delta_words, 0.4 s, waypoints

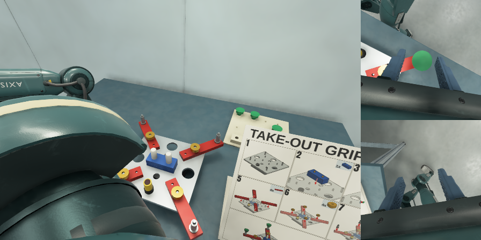R 485 356 -226, 0 100 0, -5 0 -100, 60. L -234 365 248, -3 87 -50, -100 0 6, 54. Base. Head 50 40. Camera 523, 0 64 77, 100 0 0

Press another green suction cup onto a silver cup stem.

R right 0 L right 89 up 8 away 21 tipnear 1 ccw 16 open 5 B500500500
